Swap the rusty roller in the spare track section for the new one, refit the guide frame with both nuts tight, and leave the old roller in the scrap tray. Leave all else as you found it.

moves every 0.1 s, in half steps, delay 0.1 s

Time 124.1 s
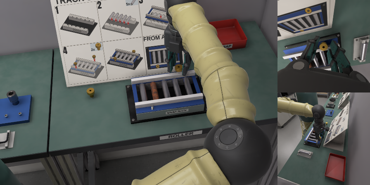C548 R519690450500600500590500456036e533628330

R499498499500560500500
R500500500500560500500
R500500500500560500500
R499498501500560500500
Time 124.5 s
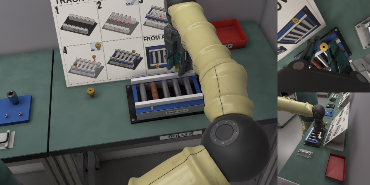C548 R519690449500600500562500421036e531625330

R500498500500560500500
R500500500501560499500
R500500500501560499500
R500498500500560500500
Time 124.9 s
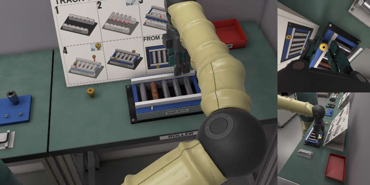C548 R519690450501600500520500402036e529620330

R500500500500560500500
R500500500500560500500
R499498501500558500500
R500498500500558500500
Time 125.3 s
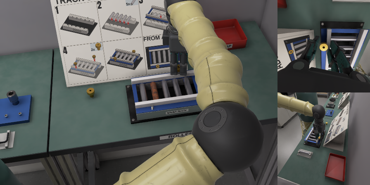C548 R520690449501600500473500404036e527616331

R500500500500560500500
R499500499500560500500
R497500500500560500500
R499498501501560499500
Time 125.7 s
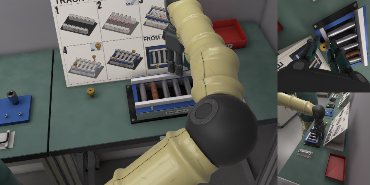C548 R519690449500600499433500426036e524612331

R499498501501560499500
R499500499500560500500
R500500500500560500500
R500498500500560500500
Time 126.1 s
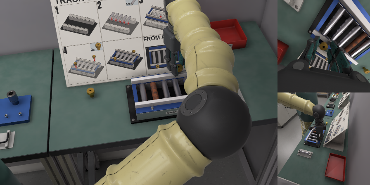C548 R519690449501600500407500464036e520607332

R500498500500558500500
R500500500500558500500
R497500500500560500500
R499500499500560500500
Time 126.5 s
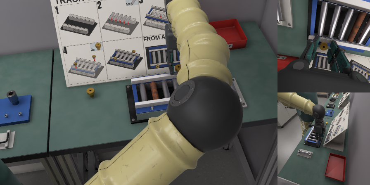C548 R519690449500600499400500509036e516603333

R500498500501554499500
R499498501500532500500
hold
hold
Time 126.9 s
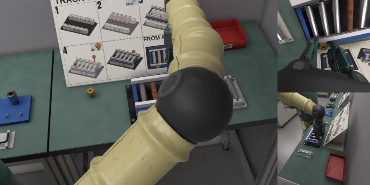C548 R519690450500600499408500540036e514600334

hold
hold
R500500500
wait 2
R499500499500500500464
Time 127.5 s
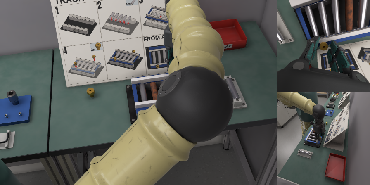C548 R519690449500600499408500539036e514600334

hold
hold
hold
hold
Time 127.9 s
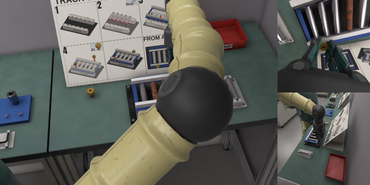C548 R519690449500600499408500539023e514600334

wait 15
R500498500501494499500
R500498500500466500500
R500498500500440500500
R500498500500430500500
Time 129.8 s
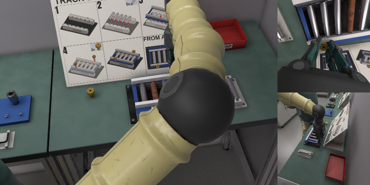C548 R519690449500600499403500523023e516603333

R500498500500428500500
R500498500500428500500
R500498500500430500500
R500498500500430500500
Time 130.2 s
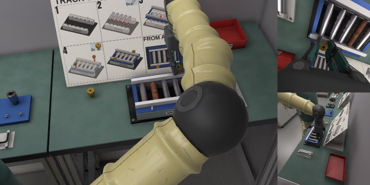C548 R519690449501600499405501468023e522609331

R500498500500428500500
R500498500500428500500
R500498500500428500500
R500498500499430501500
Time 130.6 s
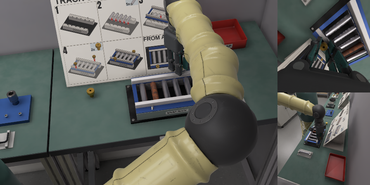C548 R519690449501600500436501423023e526615330

R500498500499430501500
R500498500499428501500
R500500500499428501500
R500500500499428501500
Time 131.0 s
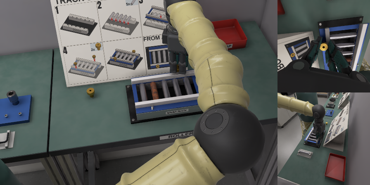C548 R520690449501600500486500401022e529621330

R500500500499430501500
R499500499499430501500
R499500499500428500500
R499500499500428500500
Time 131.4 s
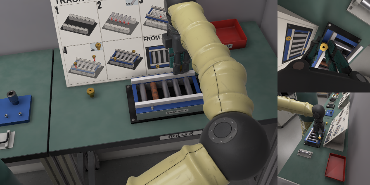C548 R520690449501600500540500408022e532626330

R499500501499428501500
R499498501499428501500
R499498501500428500500
R497498500500430500500
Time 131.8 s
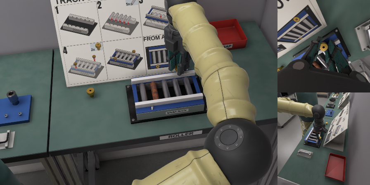C548 R519690449500600500582500443022e534631330

R499498499500436500500
R499498499500462500500
R499498499500488500500
hold
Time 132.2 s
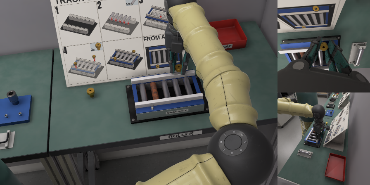C548 R519690449500600500597500477022e535633330

hold
R500498500500500500500
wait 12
R499500499
hold
hold
hold
R499500501
hold
hold
R500500500500500500514
R500500500500500500513
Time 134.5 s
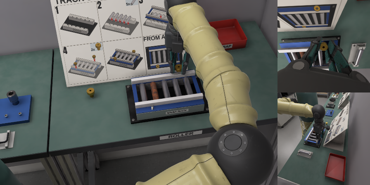C548 R519690450500600500597500477023e535633330

hold
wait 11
R500498500
hold
hold
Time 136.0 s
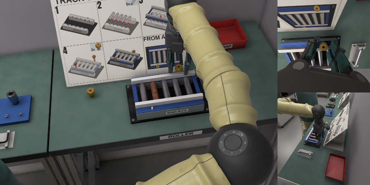C548 R520690450500600500597500478036e535633330

hold
R497498500500514500500
R497498500500538500500
R500500500500554500500
R500500500500560500500
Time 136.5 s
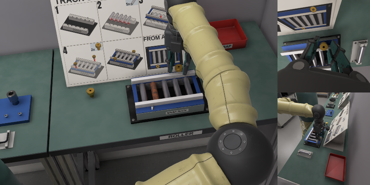C548 R519690449500600500591500459036e534631330

R499498499500560500500
R497500500500560500500
R499498501500560500500
R500498500500560500500
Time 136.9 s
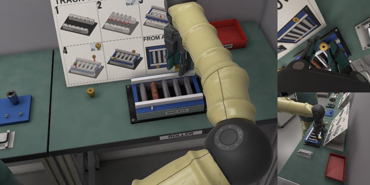C548 R519690449500600500563500422036e533628330

R499500499500560500500
R500500500501560499500
R500500500501560499500
R500498500500560500500
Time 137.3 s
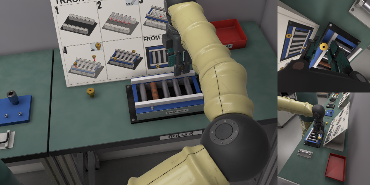C548 R519690449501600501521500402036e531624330

R500498500500560500500
R499498501500560500500
R499500499500560500500
R500500500500560500500
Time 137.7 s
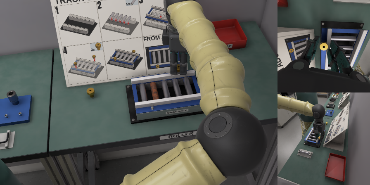C548 R519690449501600500475500403036e529620330

R500500500500560500500
R499498501500560500500
R499498501500558500500
R500500500501558499500
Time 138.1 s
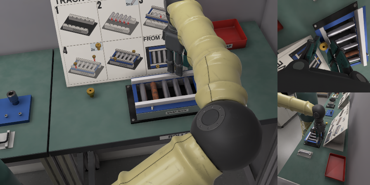C548 R519690449501600500434500425036e526615331

R500500500501560499500
R499498499500560500500
R499498499500560500500
R500500500500560500500
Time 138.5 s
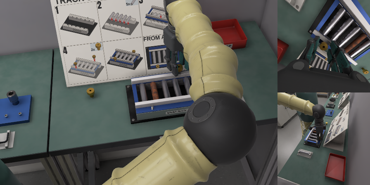C548 R519690449501600500408501462036e523611331

R500500500500560500500
R500498500500560500500
R500498500500560500500
R499500501500546500500
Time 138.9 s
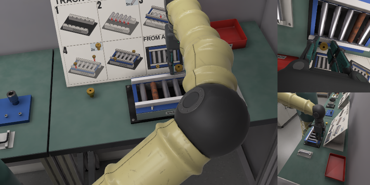C548 R519690449500600499400500508036e519606332

hold
hold
R499498499501500499500
hold
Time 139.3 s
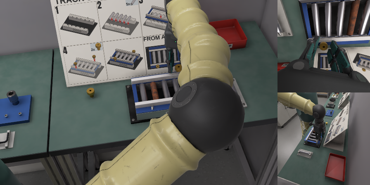C548 R519690449500600499403501522036e518605332

R500500500
hold
hold
hold
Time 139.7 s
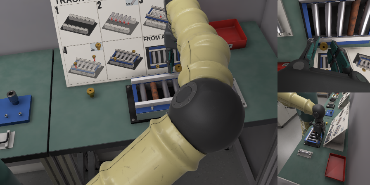C548 R519690449501600500403501523036e518605332

R500498500500500500464
hold
hold
hold
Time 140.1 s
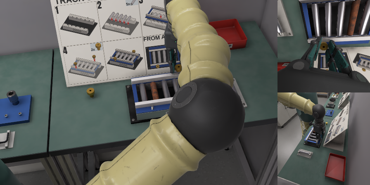C548 R519690449501600500403501523023e518605332

hold
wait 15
R499500499500482500500
R499500499500450500500
R500500500499430501500
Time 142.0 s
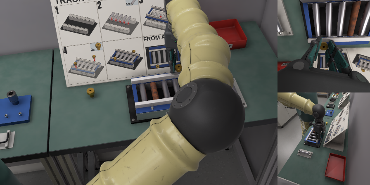C548 R519690449501600500401501512023e520607332

R500500500499424501500
R500500500500422500500
R500498500500422500500
R500498500500422500500
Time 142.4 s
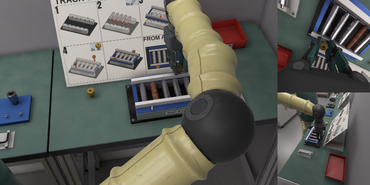C548 R519690449501600500411501455022e525614331

R500498500500422500500
R500498500500422500500
R500498500500422500500
R500498500499424501500
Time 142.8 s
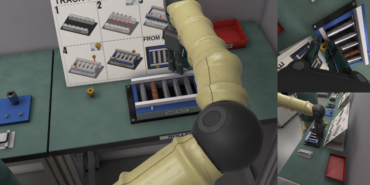C548 R519690449501600500452501412022e529620330

R499498499499424501500
R499500499500422500500
R499500499500422500500
R499500501499424501500
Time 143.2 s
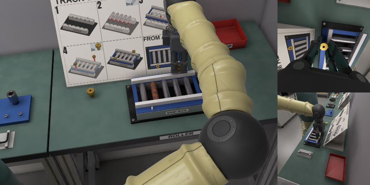C548 R519690449501600500510500401022e532625330

R499500501499422501500
R499500501500422500500
R499498499500422500500
R499498499500422500500
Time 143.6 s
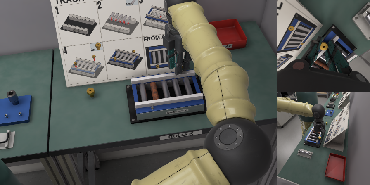C548 R519690449501600500564500423022e534630330

R499498499499424501500
R499500501499424501500
R499500501500440500500
R500500500500472500500
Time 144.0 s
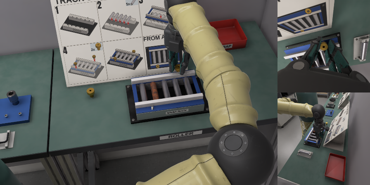C548 R519690449500600500596500471022e535635330

hold
hold
R500500500500500500500
hold
R500498500
hold
hold
R500496500
hold
R500500500
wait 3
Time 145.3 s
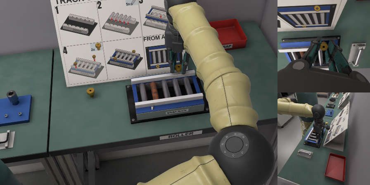C548 R519690449500600500597500477022e536635330

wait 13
R500500500500500500514
hold
hold
hold
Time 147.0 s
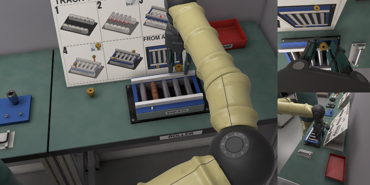C548 R520690449500600500597500477036e536635330

hold
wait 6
R499500501500508500500
R499500501500530500500
R499498499500552500500
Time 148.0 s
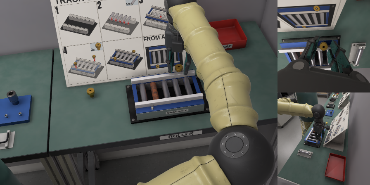C548 R519690450500600500596500472037e535634330

R499498499500560500500
R500498500500560500500
R500500503500560500500
R499500501501560499500
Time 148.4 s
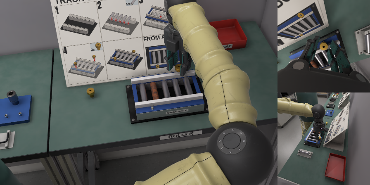C548 R519690449500600500574500433037e534631330

R499500499501560499500
R500498500500560500500
R500498500500560500500
R499500501500558500500
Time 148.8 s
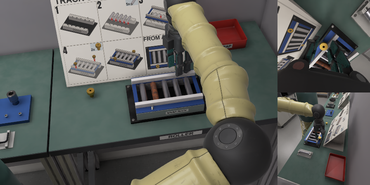C548 R520690449501600500535500407037e532627330

R497498500500558500500
R500498500500560500500
R500500500500560500500
R501500499500560500500
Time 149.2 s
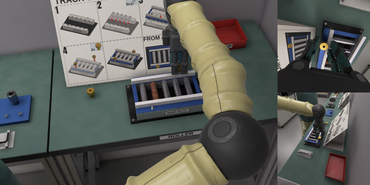C548 R519690449501600500490500400037e530623330

R500498500500560500500
R500498500501560499500
R500500500501560499500
R499500499500560500500
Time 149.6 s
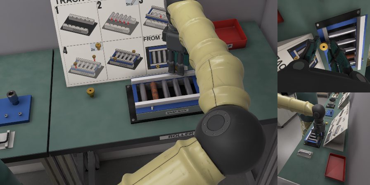C548 R520690449501600500446501416037e528618330

R497500500500560500500
R499500501500560500500
R499498501500560500500
R500498500500560500500
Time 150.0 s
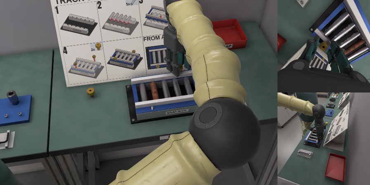C548 R519690449501600499414500449037e525614331

R500500500500558500500
R500500500500558500500
R500498500501560499500
R497498500501560499500
